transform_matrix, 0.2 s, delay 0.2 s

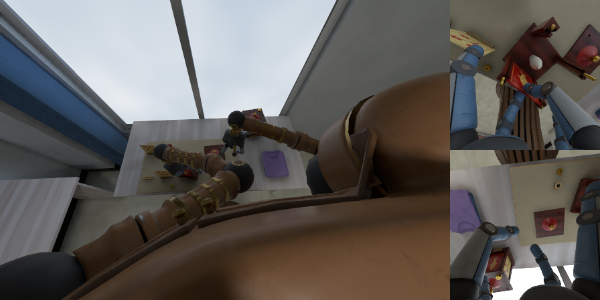R 469 -220 1010, 0 0 -100, 93 37 0, 42, tips 0 -31 179, 142 0 161, 0 31 179, -146 0 158. L 481 124 910, -2 -9 -100, 87 -50 3, 0, tips 0 8 178, 116 0 177, 0 -8 179, -116 0 177. Camera 94 -25 1846, 41 -15 -90, -35 -94 0
right matrix: -0.371 0.929 -0.001 0.469 0.929 0.371 0.003 -0.220 0.003 0.000 -1.000 1.010; gripper: 0.042; thumb: 0.000 -0.031 0.179; index: 0.142 0.000 0.161; middle: 0.000 0.031 0.179; ring: -0.146 0.000 0.158
left matrix: 0.496 0.868 -0.023 0.481 0.863 -0.496 -0.093 0.124 -0.092 0.027 -0.995 0.910; gripper: 0.000; thumb: 0.000 0.008 0.178; index: 0.116 0.000 0.177; middle: 0.000 -0.008 0.179; ring: -0.116 0.000 0.177

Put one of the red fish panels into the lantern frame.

right thumb: 0.000 -0.030 0.178; index: 0.145 0.000 0.158; middle: 0.000 0.030 0.178
left matrix: 0.497 0.868 -0.021 0.480 0.863 -0.497 -0.092 0.124 -0.091 0.027 -0.996 0.906; thumb: 0.000 -0.006 0.168; middle: 0.000 0.012 0.165
